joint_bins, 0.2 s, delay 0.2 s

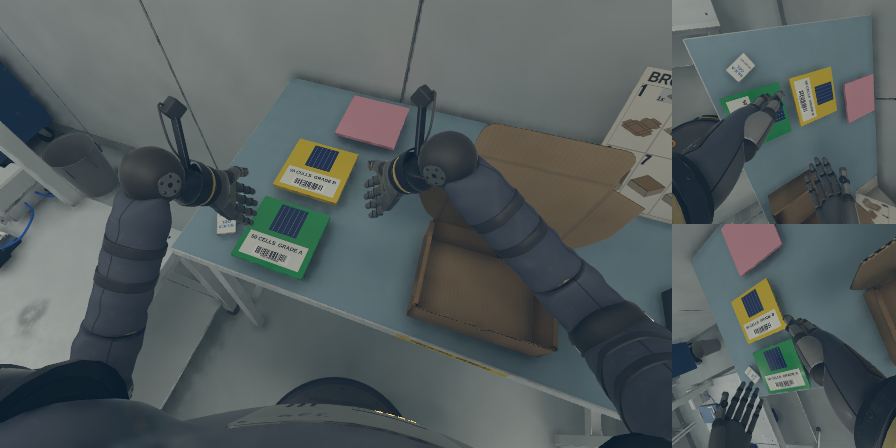R joints 36 22 -47 110 46 -77 132, 496 46 1001, 3 93 -37, 46 -34 -82, 30, tips 56 104 75, 27 144 97, 4 153 102, -17 144 97, -40 123 85. L joints 5 21 -3 128 39 -93 119, 475 156 1002, 37 -85 -38, -30 -50 82, 30, tips 55 -104 74, 27 -143 96, 4 -153 102, -18 -145 97, -40 -123 85. Torso joints 779. Base. Head 7 58. Camera 119 6 1475, 52 6 -85, 12 -99 0

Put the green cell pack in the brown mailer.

119 113 117 133 92 117 159 79 128 128 128 128 128 128 128 128 128 128 128 128 128 128 128 130 139 135 111 154 128 98 79 128 128 128 128 128 128 128 128 128 128 128 128 128 128 128 128 128 128 128 128 128
